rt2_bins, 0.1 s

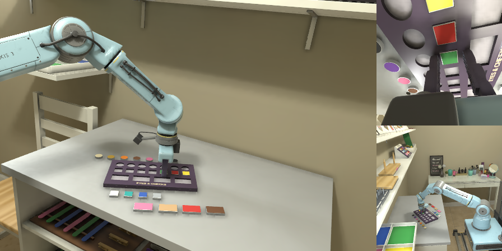R 595 -353 26, 0 0 -100, -86 -51 0, 33. Camera -145 -758 478, 86 39 -34, 45 -89 10

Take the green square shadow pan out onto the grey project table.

0 128 128 128 128 128 128 138
